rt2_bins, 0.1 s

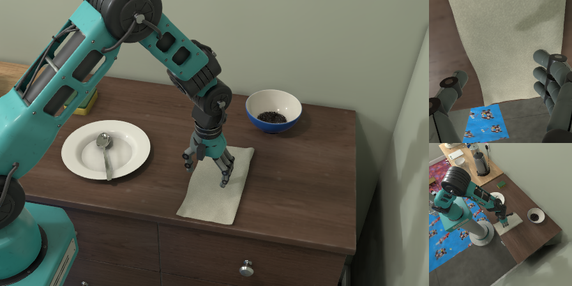R 353 -328 60, 0 -1 -100, -16 -99 1, 69, tips 0 -43 122, 19 39 123, 0 41 123, -19 44 123. Camera -541 -486 962, 74 12 -67, 19 -98 3

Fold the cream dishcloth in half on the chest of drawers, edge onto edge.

0 141 130 128 130 128 114 135 128 128 128 128 125 128 128 125 128 128 125 128
